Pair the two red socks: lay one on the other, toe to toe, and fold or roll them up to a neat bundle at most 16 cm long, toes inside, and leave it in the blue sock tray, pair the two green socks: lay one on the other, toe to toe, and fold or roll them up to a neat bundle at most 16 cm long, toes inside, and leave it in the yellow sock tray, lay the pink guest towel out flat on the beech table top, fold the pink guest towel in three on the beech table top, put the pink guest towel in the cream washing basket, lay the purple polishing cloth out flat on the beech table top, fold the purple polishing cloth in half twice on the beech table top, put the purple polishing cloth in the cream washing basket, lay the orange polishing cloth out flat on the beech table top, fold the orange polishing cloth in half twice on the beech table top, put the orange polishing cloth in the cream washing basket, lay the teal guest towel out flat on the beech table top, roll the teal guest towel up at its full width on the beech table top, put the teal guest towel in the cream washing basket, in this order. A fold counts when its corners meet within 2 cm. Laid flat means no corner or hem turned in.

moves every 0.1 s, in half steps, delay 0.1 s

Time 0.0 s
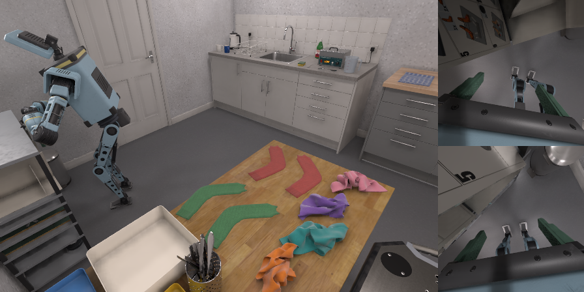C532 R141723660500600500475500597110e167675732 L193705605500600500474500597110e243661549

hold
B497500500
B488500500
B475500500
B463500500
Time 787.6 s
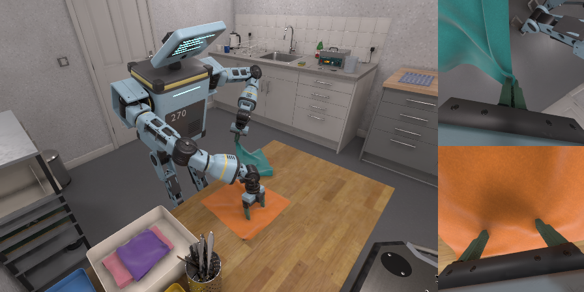C532 R536722445512599488573500568099e459638457 L522710590481597518405477524002e553612639

L505504487
L505504487
L504504489
L503502490
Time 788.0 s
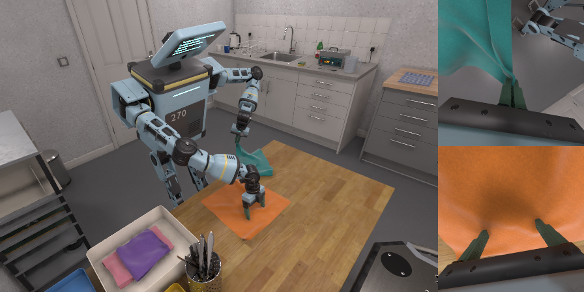C532 R536722445512599488573500568099e459638457 L523711587481597518405477524002e554613637

hold
L501500498
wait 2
R501492498498510499491
R499482497499518497490
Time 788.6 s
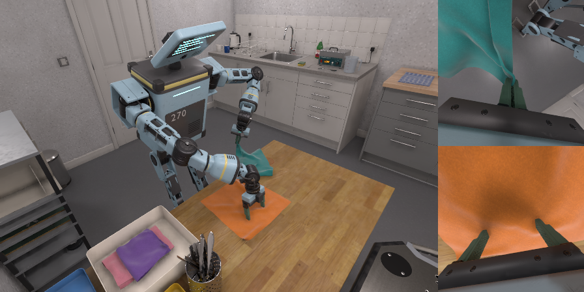C532 R536722445512599488573500568099e459638457 L524711586481597518405477524002e555614636

R497472494499522497500e493480473
R493470489499522497494
R491468483499522497500
R487466474499522497494
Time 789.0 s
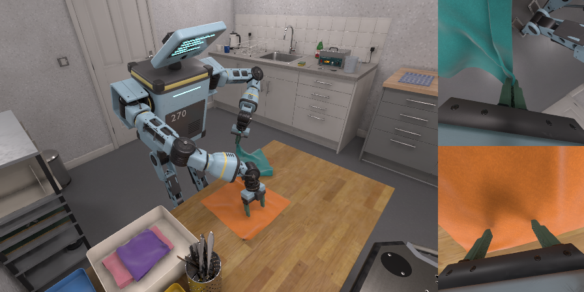C532 R535717444512598485582499557083e457635452 L524711586481597518405477524002e555614636

R483470469499522497500
R481476466499522497495
R480482463498522499500
R480486458498522499494
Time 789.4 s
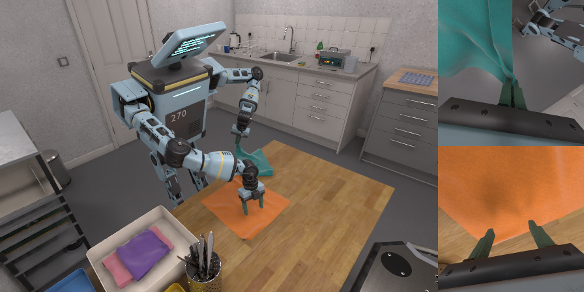C532 R532710438511598482590497542072e453631446 L524711586481597518405477524002e555614636

R480488458499522497500
R478490455499522497495
R478494457499522497500
R480500463499522497494
